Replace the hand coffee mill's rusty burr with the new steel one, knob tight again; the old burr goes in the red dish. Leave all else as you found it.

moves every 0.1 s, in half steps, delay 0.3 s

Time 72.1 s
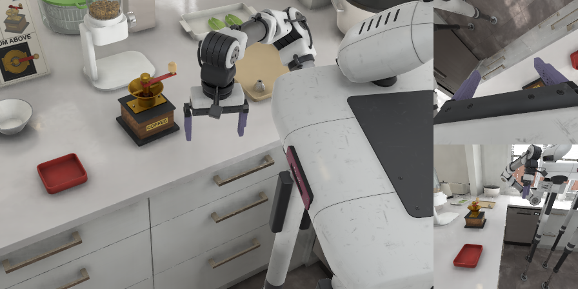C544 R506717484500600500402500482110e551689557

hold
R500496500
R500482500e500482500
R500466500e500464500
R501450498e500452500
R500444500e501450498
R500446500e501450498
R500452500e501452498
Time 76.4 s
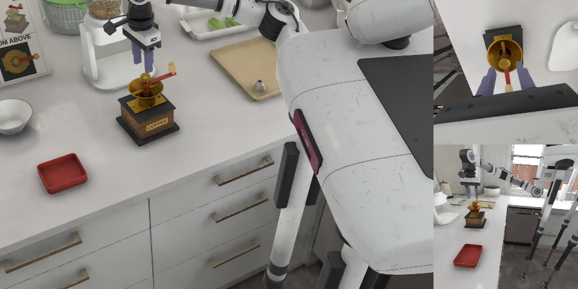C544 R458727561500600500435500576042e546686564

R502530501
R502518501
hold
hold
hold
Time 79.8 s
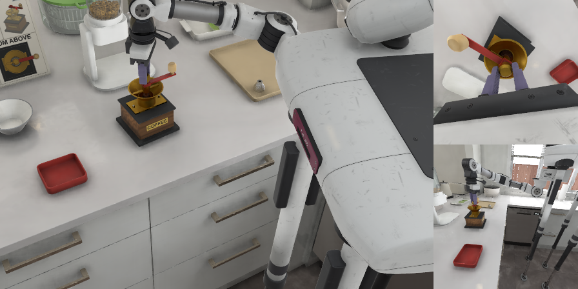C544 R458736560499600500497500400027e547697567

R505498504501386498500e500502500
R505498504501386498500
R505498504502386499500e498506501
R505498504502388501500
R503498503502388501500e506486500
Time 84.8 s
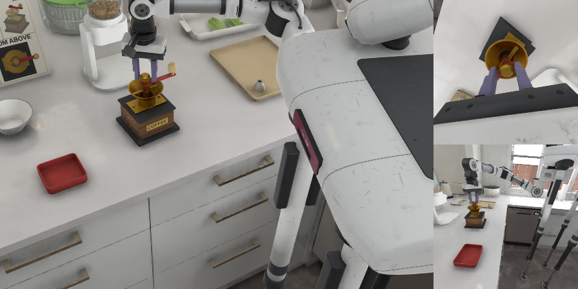C544 R459735560500600501402500522036e549683564

R500500500
R500500500500508500500
R500500500500500500484
hold
hold
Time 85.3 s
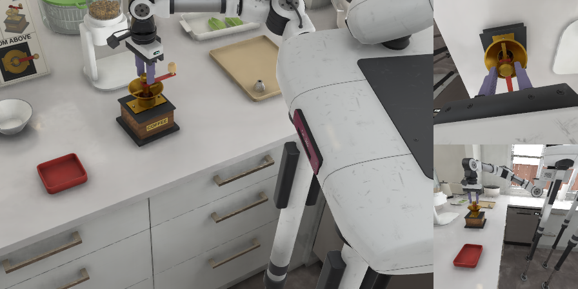C544 R459735560500600501435500576036e549681563

R501500498
hold
hold
R502500499498498499500
R502500499498464499500
R501500496500420500490e500514506
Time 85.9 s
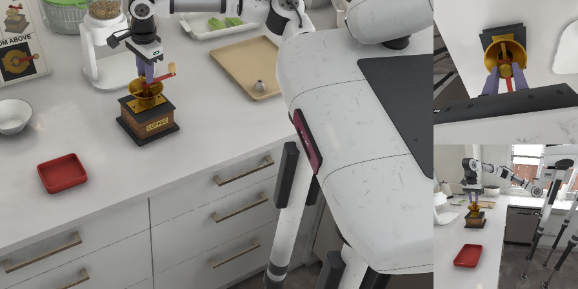C544 R459735561500600501435499576027e549681563

R501500496500392500500
R501500496500386500500e498518506
R503500497500384500500
R503500497500384500500e498518506
R503500497501384498500
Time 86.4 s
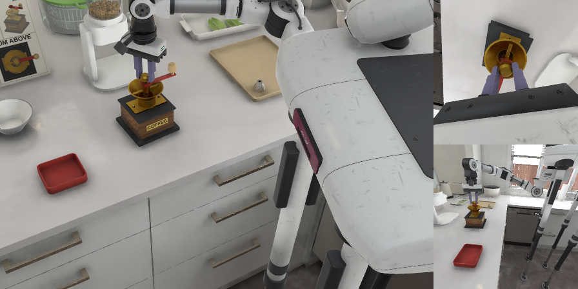C544 R459735561500600501405499531027e549684564

R503500497499384498500e497514503
R503500497499384498500
R503500497501384498500
R503500497501384498500e497516503
R505500497501384498500
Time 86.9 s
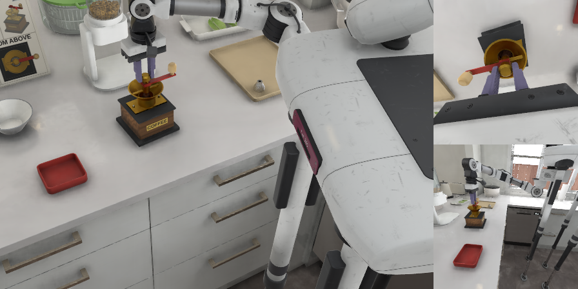C544 R458735561499600500423500437027e549688565

R505500497501384498500e499510502
R504500499501384498500
R504500499501384498500e498512501
R506500502501384498500
R506500502501384498500e499510502
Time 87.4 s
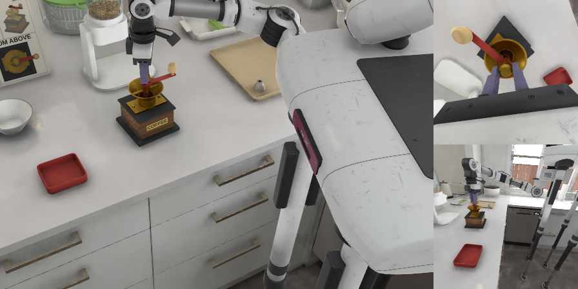C544 R458735560499600500512500401027e548693566

R504500501502384501500
R504500501502384501500e499508502
R503500503502384501500
R503500503502384501500e499506502
R503500503502386501500
